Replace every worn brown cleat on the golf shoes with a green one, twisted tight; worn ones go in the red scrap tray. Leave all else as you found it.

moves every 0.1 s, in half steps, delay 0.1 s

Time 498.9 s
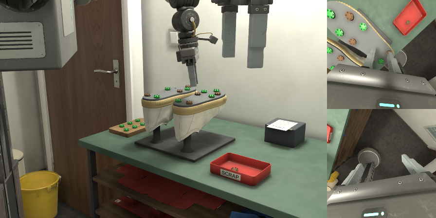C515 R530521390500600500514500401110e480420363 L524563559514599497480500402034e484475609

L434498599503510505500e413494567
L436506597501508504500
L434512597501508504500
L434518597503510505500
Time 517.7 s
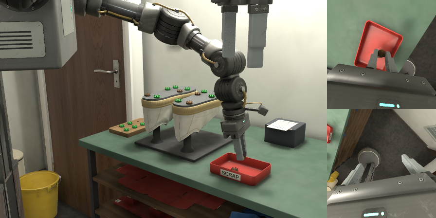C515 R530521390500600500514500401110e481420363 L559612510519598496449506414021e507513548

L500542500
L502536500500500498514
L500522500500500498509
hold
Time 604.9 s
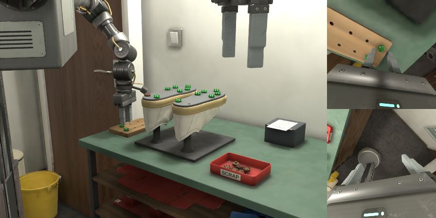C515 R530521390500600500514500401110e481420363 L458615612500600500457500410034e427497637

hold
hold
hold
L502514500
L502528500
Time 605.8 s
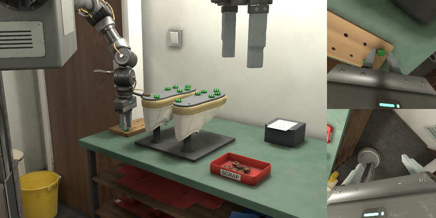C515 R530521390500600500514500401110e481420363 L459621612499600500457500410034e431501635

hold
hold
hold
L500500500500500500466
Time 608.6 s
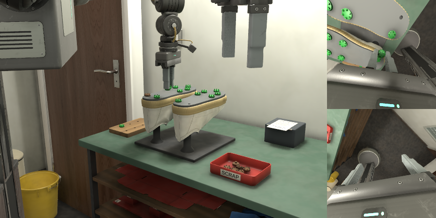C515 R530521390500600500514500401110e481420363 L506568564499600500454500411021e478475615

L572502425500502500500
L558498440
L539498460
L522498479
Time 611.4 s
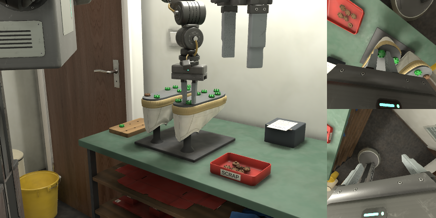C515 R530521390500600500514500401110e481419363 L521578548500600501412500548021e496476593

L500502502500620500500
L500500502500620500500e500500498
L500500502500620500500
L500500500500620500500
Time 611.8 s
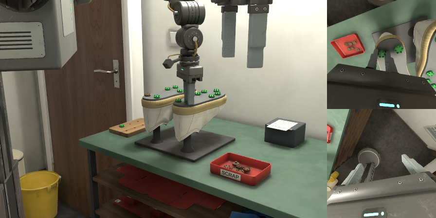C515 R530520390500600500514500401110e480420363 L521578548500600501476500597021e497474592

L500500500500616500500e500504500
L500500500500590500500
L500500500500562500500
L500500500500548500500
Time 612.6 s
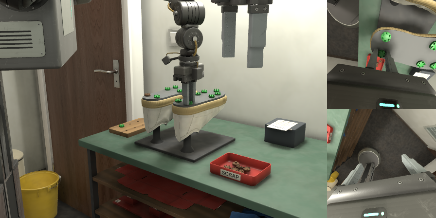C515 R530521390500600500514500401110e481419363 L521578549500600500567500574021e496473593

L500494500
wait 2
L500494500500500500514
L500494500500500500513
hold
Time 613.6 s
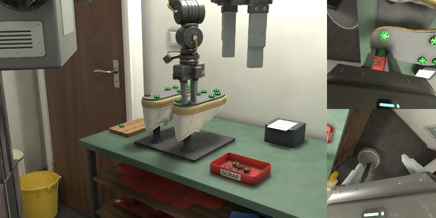C515 R530521390500600500514500401110e481419363 L521577549500600500572500570034e496472593

L476452521
L458448537
L437462554
L426482564
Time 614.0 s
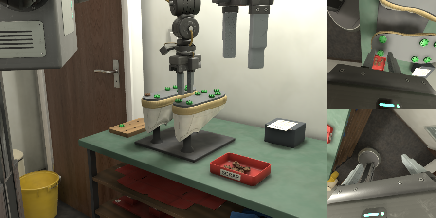C515 R530521390500600500514500401110e481419363 L516569552500600500572500570034e492466598

L421502569e431518580
L421512569e427530579
L421514569
L423508567
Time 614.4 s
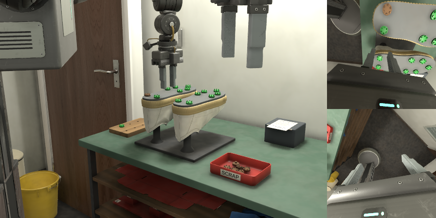C515 R530521390500600500514500401110e481420363 L501568566501600500572500570034e478468613

L427506562
L437506552
L456508536
L473508524
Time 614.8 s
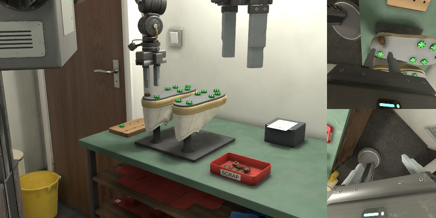C515 R530521390500600500514500401110e481420363 L487569578501600499572500570034e462472626

L489504510
hold
hold
hold
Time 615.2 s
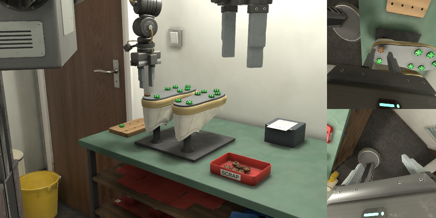C515 R530521390500600500514500401110e481420363 L483570581500600500572500570034e457473628

hold
L500500502
hold
hold
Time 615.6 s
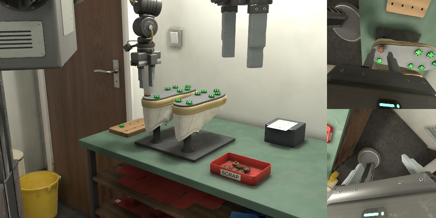C515 R530521390500600500514500401110e481419363 L483570581500600500572500570034e457473628

hold
L500514498
L501530496e509530498
L501538496
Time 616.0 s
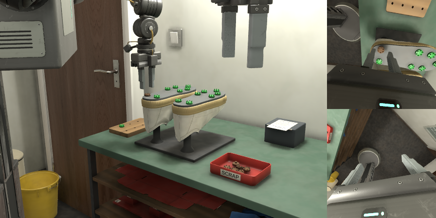C515 R530521390500600500514500401110e481419363 L483572581500600500572500570034e457474628

L502534499
L502522500
L500510500
L498502500
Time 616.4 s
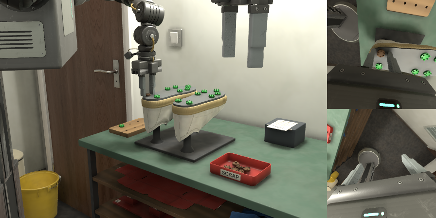C515 R530521390500600500514500401110e481420363 L484578581500600500572500570034e459479628

hold
L500500500500500500466
hold
hold
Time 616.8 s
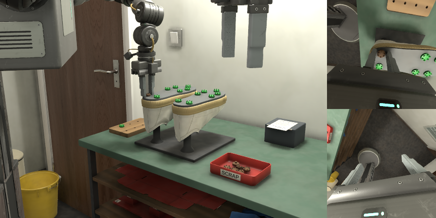C515 R530521390500600500514500401110e481420363 L484578581500600500572500570023e459479628

hold
L502500500500494498500
L502500500500470498500
L502500500500440500500
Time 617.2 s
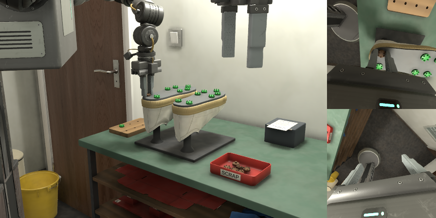C515 R530521390500600500514500401110e481420363 L484578580500600500570500572021e459479628

L502500500500410500500
L501500502500390500500e503498497
L501502502500382500500
L501502502502380500500
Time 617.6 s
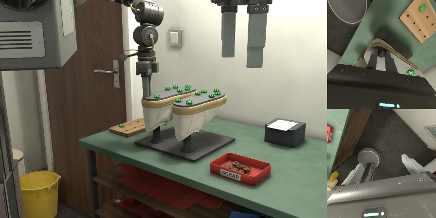C515 R530521390500600500514500401110e481420363 L483578580500600500514500599021e459480628

L501502502502380500500
L501502502502380500500e505500497
L501502502500378500500
L501502504502378500500
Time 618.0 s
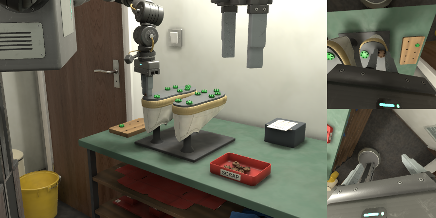C515 R530521390500600500514500401110e480420363 L484578580500600500437500578021e459480628

L501502504502378500500e502498500
L501502504502378500500
L501504504500380500500
L499504504500380500500e500502498
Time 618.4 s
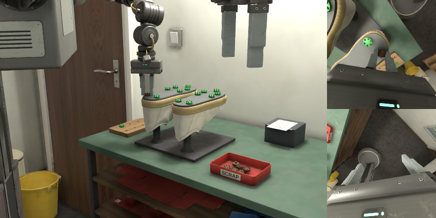C515 R530521390500600500514500401110e481419363 L484577580500600500400500506021e459480628

L499504504500378500500
L499504504501384502500
L499502504500408502500
L499496504500438500500e498494501
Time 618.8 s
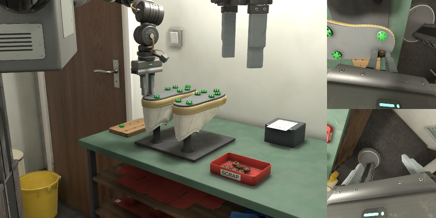C515 R530521390500600500514500401110e480420363 L484577580500600500426500433021e459480628

L500480502500468498500
L505462497500488498500
L525450475499498496500
L547450454
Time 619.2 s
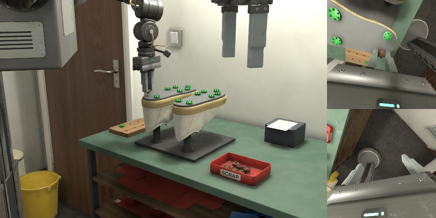C515 R530521390500600500514500401110e481420363 L485573580501600500442501419021e458478628

L568462435499502496500
L581476425499502496500e588472437
L586488421499500496500e589478432
L585494422499500496500e584488428
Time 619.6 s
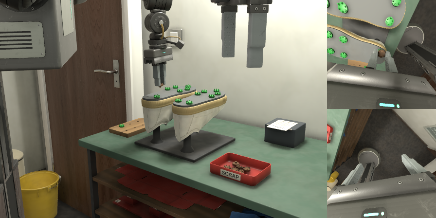C515 R530521390500600500514500401110e481420363 L498566567504600499441502419021e471472619

L583502422498500493500e576500426
L583506422e570502427
L581516423500500494500
L581524423500500494500
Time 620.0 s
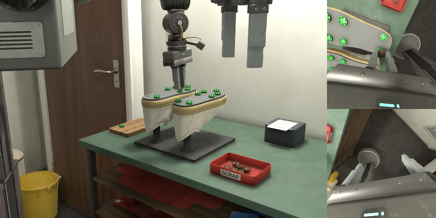C515 R530521390500600500514500401110e481420363 L515566552507600499441503419021e487470604

L581534423498500493500
L578544427
L575554432500502494500
L572560436500502494500e540544421
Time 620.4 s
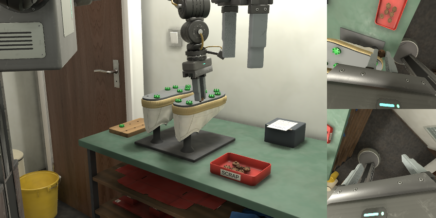C515 R530521390500600500514500401110e480420363 L531574536510599498441504419021e499476589

L567566438500500494500e536550420
L566570440498500493500e527554424
L565576440498500493500
L564578444500500494500
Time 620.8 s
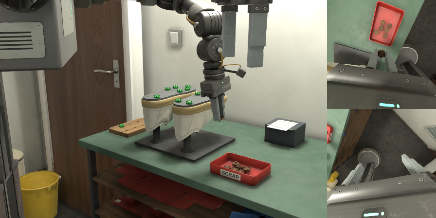C515 R530520390500600500514500401110e480420363 L545587524513599497441505419021e507486572

L561580445500500494500
L559578447500500492500
L556576450500500492500
L550568455500500494500
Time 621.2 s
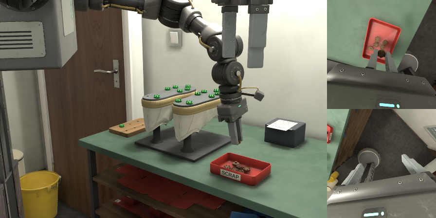C515 R530521390500600500514500401110e481420363 L557603512517599496441507419021e509500554

L539552468500500494500
L526532480
L512516493
hold
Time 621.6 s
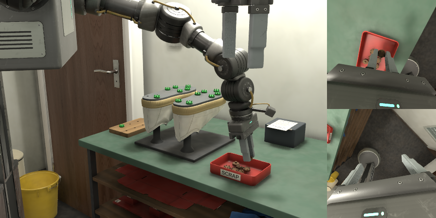C515 R530521390500600500514500401110e481420363 L564612506520598496442508419021e507510539

hold
hold
hold
L500516500
L500534502
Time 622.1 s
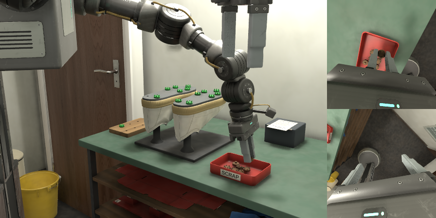C515 R530521390500600500514500401110e481420363 L564612506520598496442509419021e507511538

L500542502
L500536502500500500514
L500522500500500500509
hold
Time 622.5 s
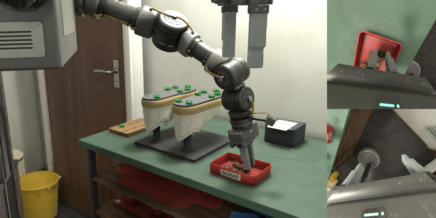C515 R530521390500600500514500401110e481420363 L564619506520598496442508419021e505517533

hold
hold
hold
L500496500500500500504
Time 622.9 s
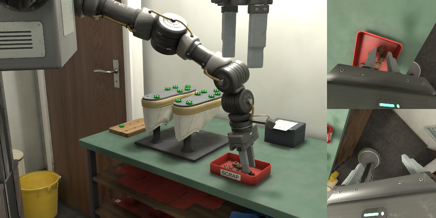C515 R530521390500600500514500401110e481420363 L564620506520598496441508419030e504518532

L500480500
L499460504
L488436514501500502500e525436556
L475422527501500504500e527420575
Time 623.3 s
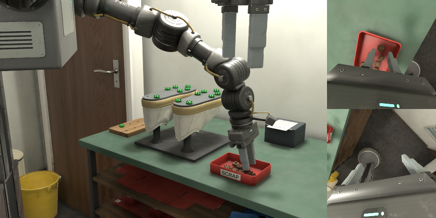C515 R530521390500600500514500401110e481420363 L564618506520598496442508419034e505515535

L463410540
L455408548499500504500
L449412555
L444416558500500506500
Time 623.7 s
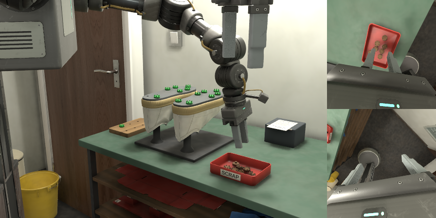C515 R530521390500600500514500401110e481420363 L558600513518598497441508419034e509499553

L441424562
L438428565501500504500e480436588
L435436570501500504500
L432440574500500506500
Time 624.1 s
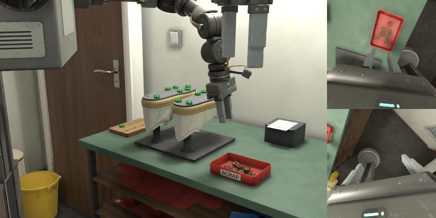C515 R530521390500600500514500401110e481420363 L547584525516599497441507419034e507487572

L429446577
L429452577501500504500
L427460579501500504500e448460584
L424464580500500506500
